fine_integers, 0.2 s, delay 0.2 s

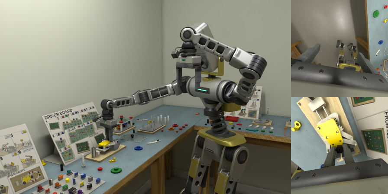R 548 -336 84, 0 0 -100, 27 -96 -1, 23. L 402 236 463, 0 0 -100, 0 -100 0, 110. Base. Camera 1120 1125 629, -49 -85 -19, -87 50 -2
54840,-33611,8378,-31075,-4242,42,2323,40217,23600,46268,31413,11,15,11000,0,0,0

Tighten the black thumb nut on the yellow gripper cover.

54823,-33645,8377,-31345,-490,14,0,40219,23592,46271,31414,11,15,11000,0,2,1
